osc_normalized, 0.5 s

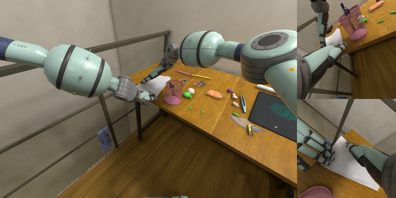R 686 -74 756, -14 -11 -98, 60 78 -17, 26, tips 55 104 74, 27 143 97, 3 146 109, -18 144 98. L 547 0 724, 4 -2 -100, -89 45 -5, 29, tips 55 -104 74, 27 -144 97, 5 -153 102, -18 -145 97. Camera 131 -4 1124, 78 -3 -63, -4 -100 0

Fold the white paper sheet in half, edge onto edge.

[0.117, -0.025, 0.233, 0.061, -0.010, -0.253, 0.40, 0.000, 0.000, 0.000, -0.005, 0.003, -0.008, 0.008, 0.055, -0.053, 0.000, 0.000, 0.000, 0.000, 0.000, 0.000, 0.000, 0.000, 0.000, 0.70, 0.000, 0.000, 0.000, 0.000, 0.000, 0.000, 0.000, 0.000, 0.000, 0.000, 0.000, 0.000]
